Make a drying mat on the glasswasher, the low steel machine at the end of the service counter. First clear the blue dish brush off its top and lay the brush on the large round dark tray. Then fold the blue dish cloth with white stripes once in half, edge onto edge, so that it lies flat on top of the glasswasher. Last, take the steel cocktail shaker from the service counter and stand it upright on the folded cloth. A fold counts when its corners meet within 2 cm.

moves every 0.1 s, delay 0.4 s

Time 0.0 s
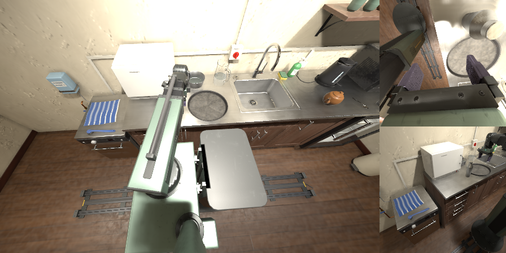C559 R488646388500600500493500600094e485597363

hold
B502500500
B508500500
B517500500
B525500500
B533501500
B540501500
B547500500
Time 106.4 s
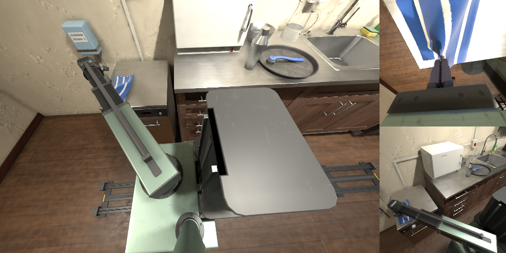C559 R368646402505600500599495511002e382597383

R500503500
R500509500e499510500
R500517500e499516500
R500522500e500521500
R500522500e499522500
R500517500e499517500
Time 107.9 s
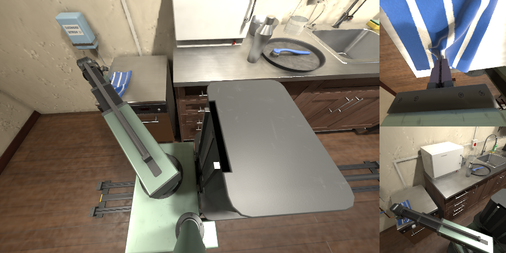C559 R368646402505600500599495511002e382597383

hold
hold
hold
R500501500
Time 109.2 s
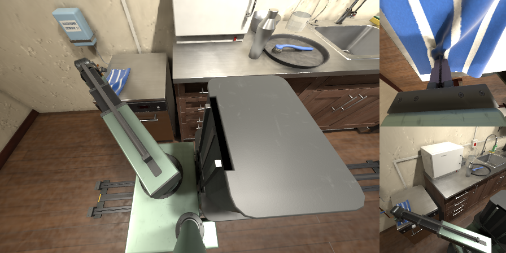C559 R363646400499600500600501504002e380597381

hold
R500502500
R500503500
R500503500
R500502500
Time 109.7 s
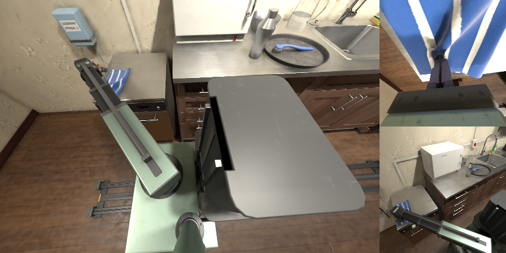C559 R363646400499600500600501504002e380597381

hold
R500500500
hold
hold
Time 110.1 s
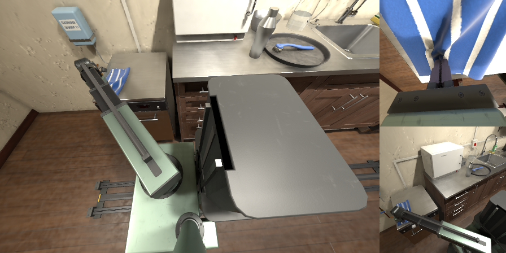C559 R363646400499600500600501504002e380597381

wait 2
R495500500500500500536
R490500500
R487500500
R488500499
R492500499
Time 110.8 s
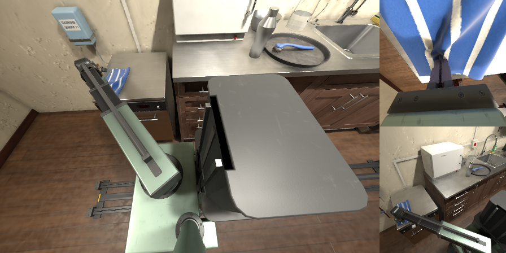C559 R362646400499600500600501504002e379597381

R497500500
hold
hold
hold
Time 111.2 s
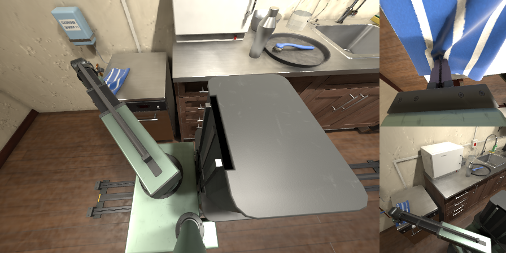C559 R358646400499600500600501504002e376597381

hold
hold
hold
R508500501500496500500
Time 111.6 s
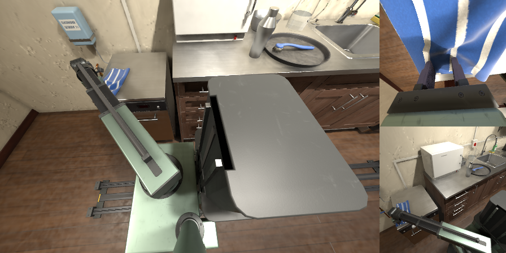C559 R358646400499600500600501504038e375597381

R517500501500493500500
R523500501500490500500
R525500502500489500500
R523500502500490500500
R518500501501492500500
R510500501
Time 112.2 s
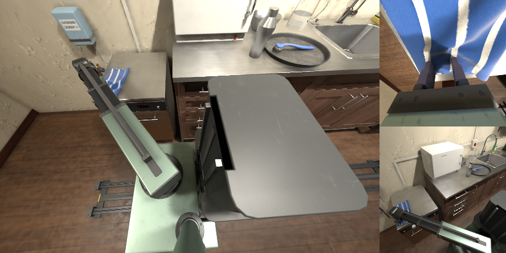C559 R361646400499600500600501509038e378597381

R504500501500499500500
hold
R500500500
hold
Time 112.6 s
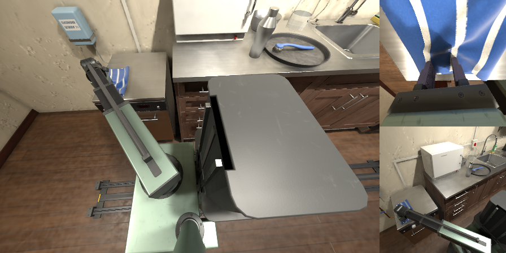C559 R371646401499600500597501524038e388597381

R500495500e500495499
R500488500e500488500
R500483500e500483500
R500485500e499485500
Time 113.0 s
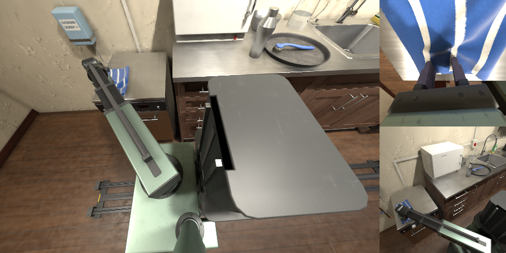C559 R372646401499600500597501524038e388597381

R500492500e499492500
hold
hold
hold
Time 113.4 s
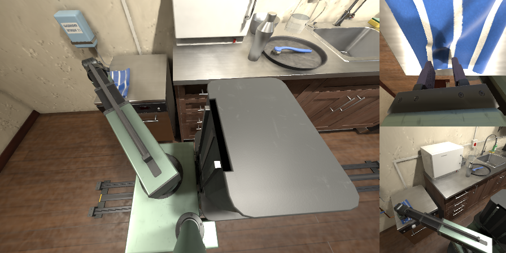C559 R372646401499600500597501524038e388598381

hold
R508500500500499500528
R516500500
R522500500500499499500
R524500500500498499500
R522500500
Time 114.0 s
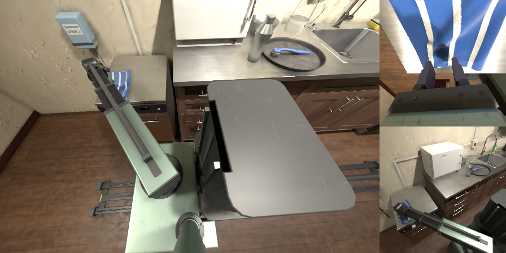C559 R372646401499600500597501524038e388597381

R517500500
R509500500
R503500500
hold
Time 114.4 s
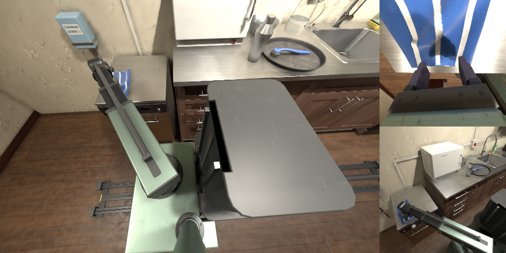C559 R381646401500600500596500527066e396597381

hold
hold
R499504500e499504500
R499509500e499509500
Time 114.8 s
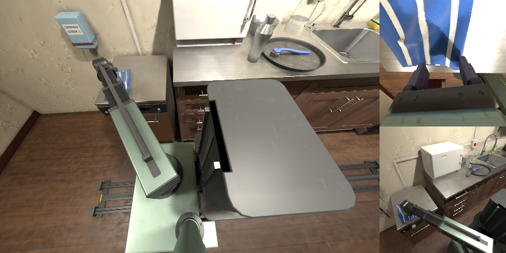C559 R386646401500600500596500527066e400597380

R500511500e500511500
R500507500e500507500
R500502500
hold
hold
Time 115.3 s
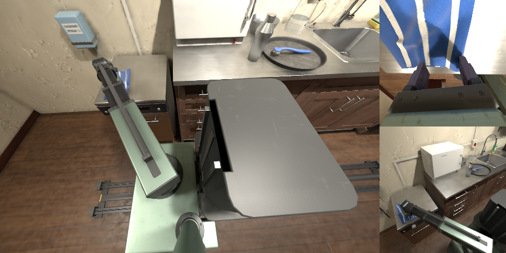C559 R385646401500600500596500527066e400597380

hold
R495500499
R492500497
R494500498
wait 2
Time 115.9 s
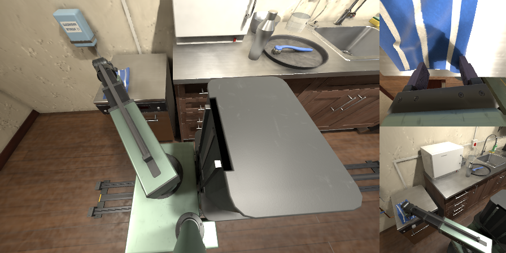C559 R385646401500600500596500527066e399597380

hold
R500500500
R500501500
R500502500
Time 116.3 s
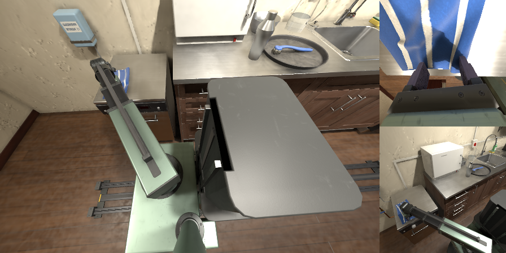C559 R383646400500600500596500527066e398597380

R500503500
R500504500
R500504500
R500504500
R500503500
R500503500
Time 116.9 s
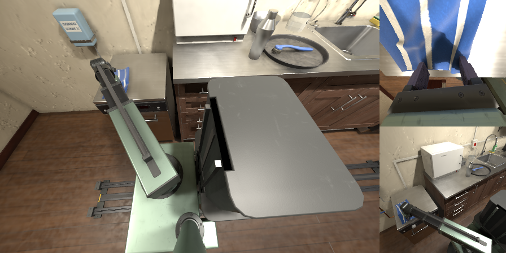C559 R383646400500600500596500527066e398597380

R500502500
hold
hold
hold
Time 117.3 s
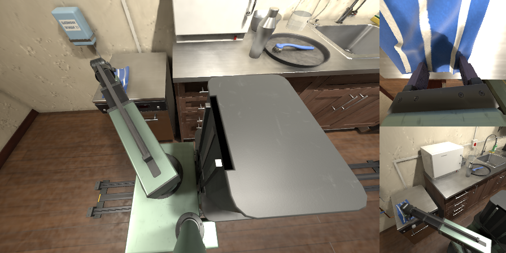C559 R383646400500600500596500527066e398597380

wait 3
R496500500500500500524
R492500499
R490500499
R490500499
R490500499
R491500499
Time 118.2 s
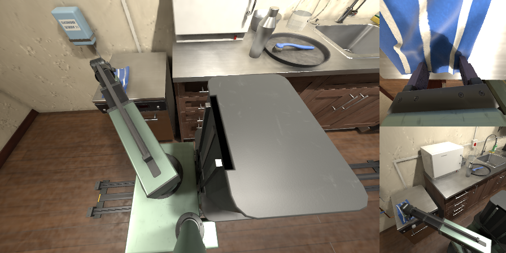C559 R382646400500600500596500527066e396597380

R491500499
R491500499
R494500499
hold
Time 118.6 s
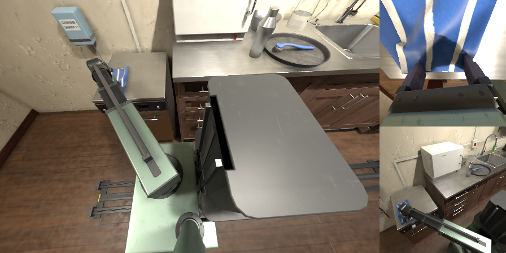C559 R378646400500600500596500527089e393597380

hold
hold
hold
hold
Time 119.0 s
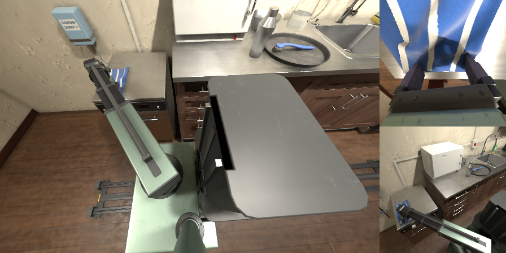C559 R375646399500600500596500527089e391597380

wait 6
R499498500
R499492500e500491500
R499484500e500484500
R500481500e500481500
R500485500e500485500
R500493500e500493500
hold
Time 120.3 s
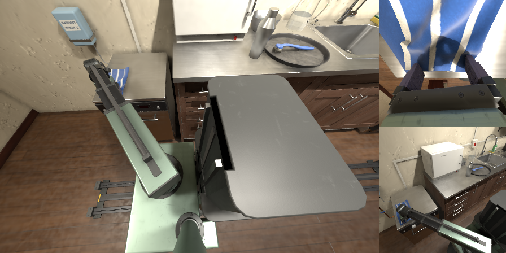C559 R375646399500600500596500527090e391597379

hold
hold
hold
R493500503500487500480
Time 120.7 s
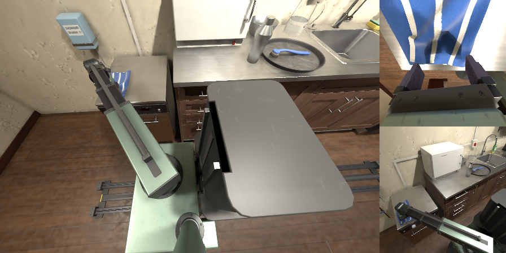C559 R375646399500600500596500527090e391597379

R486500506500473500500
R482500508500464500500
R480500509500459501500
R478500510499457501500
R478500510499456500500
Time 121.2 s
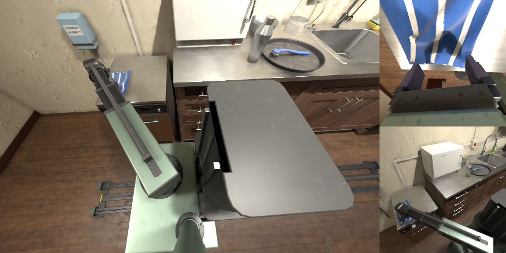C559 R374646400500600500594500535090e389597380

R478500509500456500500
R480500509500458501500
R483500508500464501500
R487500506500473500500
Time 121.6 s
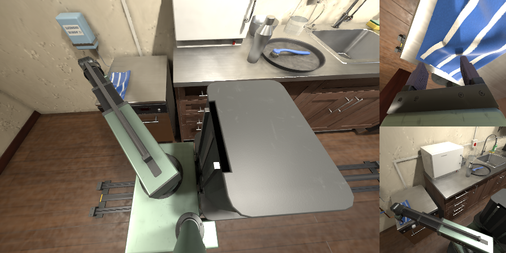C559 R365646404500600499557501582070e381597385

R493500503500485500500
hold
hold
R498500499501498500500
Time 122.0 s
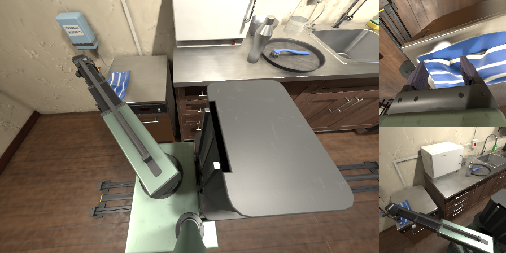C559 R356646407500600498498502600070e373597389

R496500499501495500500
hold
hold
hold
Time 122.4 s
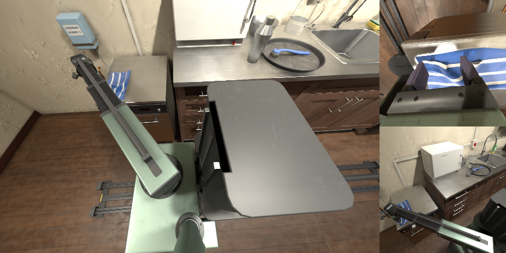C559 R354646408500600498484502599070e371597390

R500502500
R500508500e500509500
R500515500e500515500
R500517500e500517500
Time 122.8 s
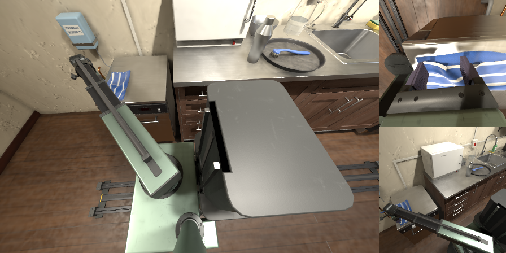C559 R353646408500600499480501598070e370597390

R500512500e500512500
hold
hold
hold
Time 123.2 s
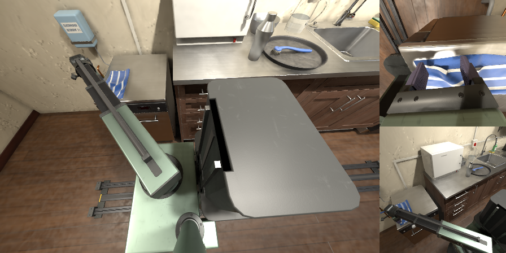C559 R354646408500600499480501598070e370596390

hold
hold
hold
R500502500
R500503500
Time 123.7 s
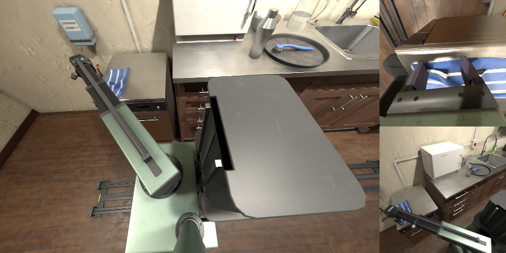C559 R354646408500600499480501598070e370597390

R500503500
R500503500
hold
R500500500
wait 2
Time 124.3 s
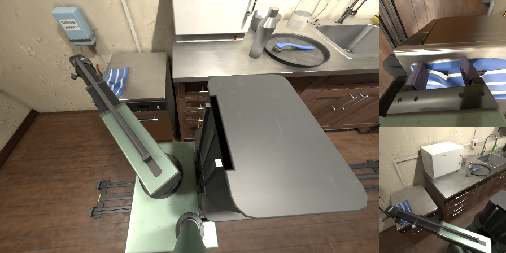C559 R354646408500600499480501598070e370597390

hold
hold
R500500499500500500516
R500500497
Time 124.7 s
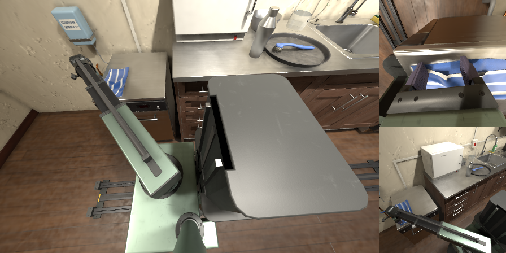C559 R353646408500600499480501598070e370597390

R501500496
R501500497
R500500497
R500501497
R500501498
hold
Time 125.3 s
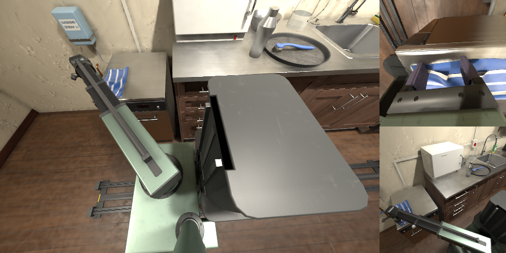C559 R354646407500600499480501598073e370597389

hold
R500498499
R500491499e501491499
R500483500e500483500
R500478500e500479500
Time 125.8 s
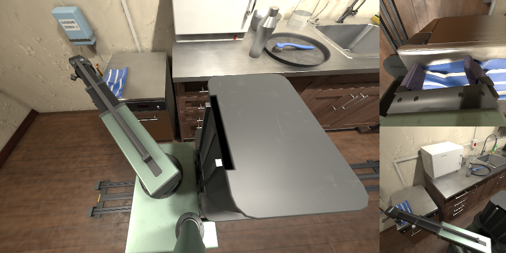C559 R354646406500600499480501598086e370597388

R500479500e500479500
R500485500e500485500
hold
hold
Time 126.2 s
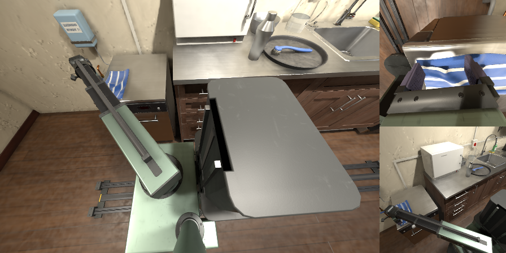C559 R354646406500600499480501598086e371599387

hold
R500497500e500497500
R500490500e500490500
R500481500e500483500
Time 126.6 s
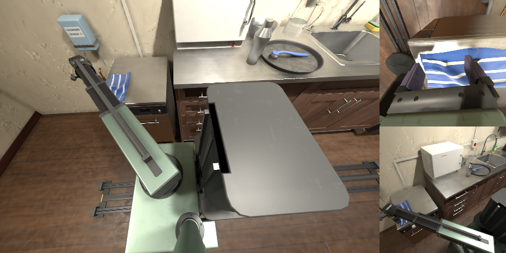C559 R354646406500600499480501598086e371597387

R500476500e500479500
R500474500e500478500
R500476500e500478500
R500482500e500482500
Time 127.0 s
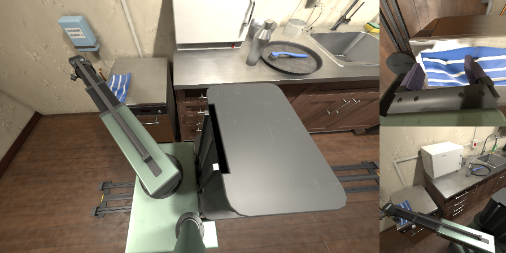C559 R354646406500600499480501598086e371598387

hold
R500499500
hold
hold
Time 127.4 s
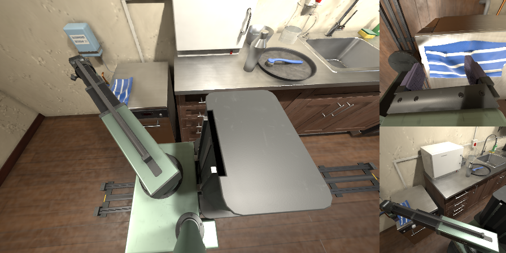C559 R354646406500600499480501598086e371598387

R520500501501500496508
R541499503502499491500
R555497504504499486500
R562496506505499482500
R566492506505499480500
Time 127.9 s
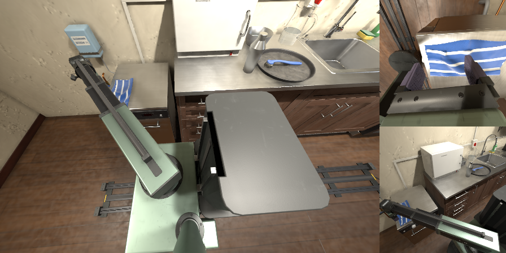C559 R354646406500600499480501598086e371597387

R567489507505499479500
R566486508506499478500
R566482509506499477500
R564478508506499476500
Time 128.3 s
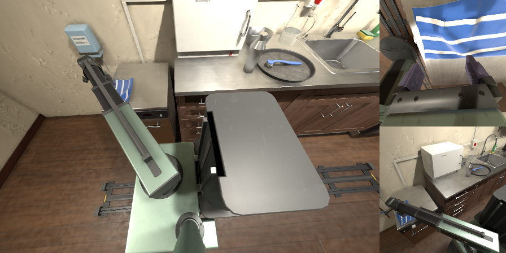C559 R376645408519598505478500598094e383597386

R563475508506499476500
R562471507507499475500
R561467507507499474500
R558464507507499474500
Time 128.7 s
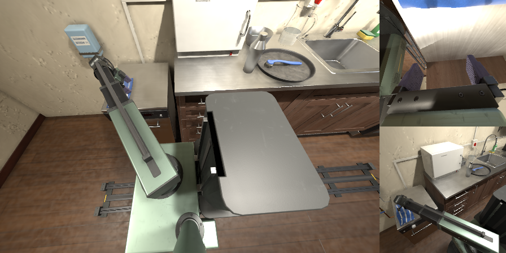C559 R405639411549586513477499597094e396597384

R557461507507499474500
R555458506507498473500
R554456505507498473500
R553456504507499474500
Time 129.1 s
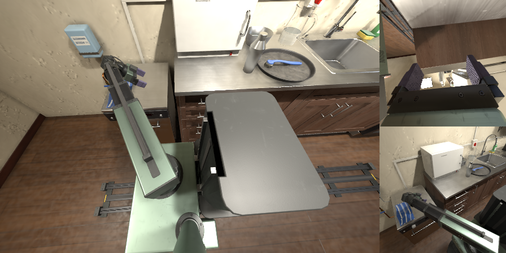C559 R436626415578558522474498597094e412597382

R553458504506499476500
R556469503504499482500
R559482502503499490500
R561491502502500495500
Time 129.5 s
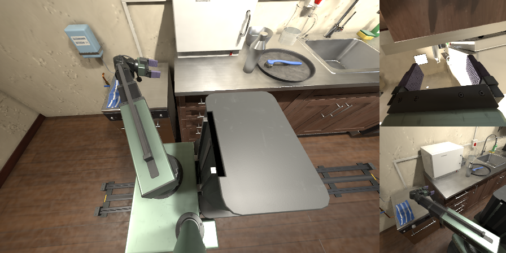C559 R457611417592528527472499596094e423597381

R563496501
R563498502
R563499502
R563500503
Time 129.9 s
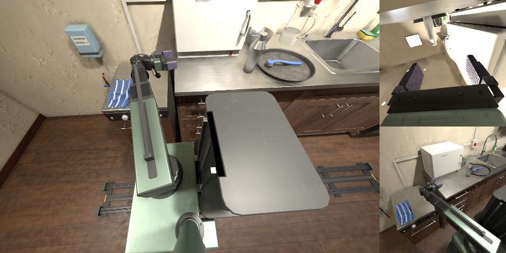C559 R482598419596502529471500596094e442597380

R563500502
R563500502
R563500503
R562500503
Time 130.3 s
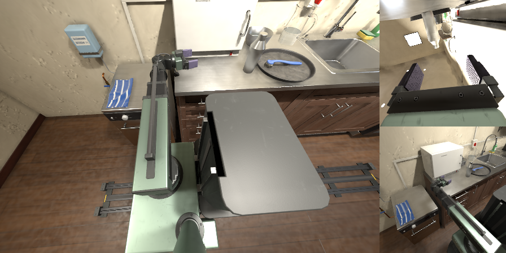C559 R510597419596500529471500596094e465597380

R563500503
R563500504
R561500504
R553500503
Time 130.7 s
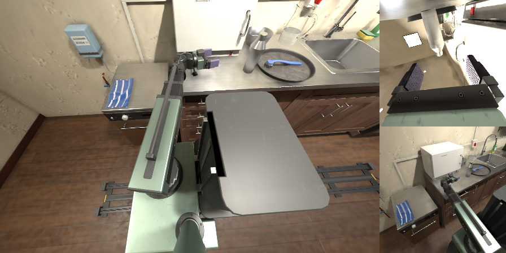C559 R538597421596500529471500596094e488597382

R541500502
R522500501
hold
hold
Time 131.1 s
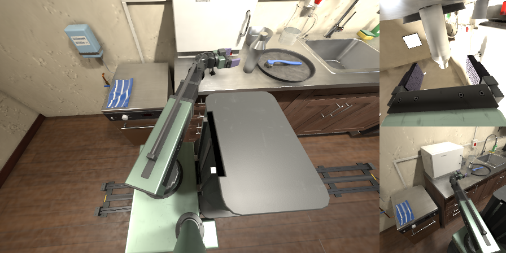C559 R565597422596500529471500596094e511597384

R508500503
R517500506
R523500507
R524500507500499500500
